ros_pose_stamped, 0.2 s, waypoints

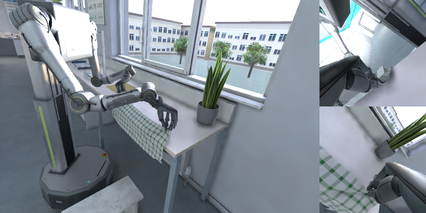R 756 -259 925, 18 -18 -97, 71 71 0, 0, tips 15 47 148, 26 58 149, 3 58 149, -14 57 144, -33 60 130. L 374 145 923, 25 -40 -88, 54 82 -22, 0, tips 21 -51 149, 28 -65 151, 8 -57 150, -15 -57 145, -33 -60 130. Camera 738 -1000 1380, -4 91 -41, 99 8 9
right_pose: {position: {x: 0.7555, y: -0.2591, z: 0.9254}, orientation: {x: 0.380, y: 0.916, z: -0.049, w: 0.117}}
right_gripper: {position: 0.0000}
right_thumb: {thumb_x: 0.0154, thumb_y: 0.0475, thumb_z: 0.1477}
right_index: {index_x: 0.0262, index_y: 0.0584, index_z: 0.1491}
right_middle: {middle_x: 0.0030, middle_y: 0.0577, middle_z: 0.1492}
right_ring: {ring_x: -0.0145, ring_y: 0.0573, ring_z: 0.1445}
right_little: {little_x: -0.0328, little_y: 0.0596, little_z: 0.1304}
left_pose: {position: {x: 0.3745, y: 0.1447, z: 0.9234}, orientation: {x: 0.254, y: 0.935, z: -0.167, w: 0.181}}
left_gripper: {position: 0.0000}
left_thumb: {thumb_x: 0.0210, thumb_y: -0.0514, thumb_z: 0.1489}
left_index: {index_x: 0.0281, index_y: -0.0653, index_z: 0.1511}
left_middle: {middle_x: 0.0080, middle_y: -0.0574, middle_z: 0.1495}
left_ring: {ring_x: -0.0150, ring_y: -0.0574, ring_z: 0.1450}
left_little: {little_x: -0.0332, little_y: -0.0601, little_z: 0.1301}

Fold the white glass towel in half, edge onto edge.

right_pose: {position: {x: 0.7764, y: -0.2393, z: 0.9075}, orientation: {x: 0.380, y: 0.916, z: -0.048, w: 0.120}}
right_thumb: {thumb_x: 0.0236, thumb_y: 0.0881, thumb_z: 0.1263}
right_index: {index_x: 0.0220, index_y: 0.0352, index_z: 0.1373}
right_middle: {middle_x: 0.0055, middle_y: 0.0455, middle_z: 0.1419}
right_little: {little_x: -0.0327, little_y: 0.0595, little_z: 0.1304}
left_pose: {position: {x: 0.3967, y: 0.1671, z: 0.9063}, orientation: {x: 0.264, y: 0.940, z: -0.118, w: 0.180}}
left_thumb: {thumb_x: 0.0233, thumb_y: -0.0943, thumb_z: 0.1259}
left_index: {index_x: 0.0219, index_y: -0.0351, index_z: 0.1381}
left_middle: {middle_x: 0.0060, middle_y: -0.0467, middle_z: 0.1436}
left_ring: {ring_x: -0.0150, ring_y: -0.0575, ring_z: 0.1450}
